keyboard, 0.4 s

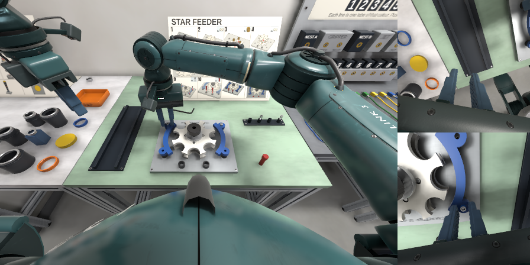R -102 319 328, -2 100 1, -99 -2 -15, 18. L -290 212 265, 1 100 -1, 82 -1 -57, 22. Base. Head 0 49. Camera 372, 0 75 66, 100 0 0

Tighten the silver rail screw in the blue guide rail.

R> q32 x18
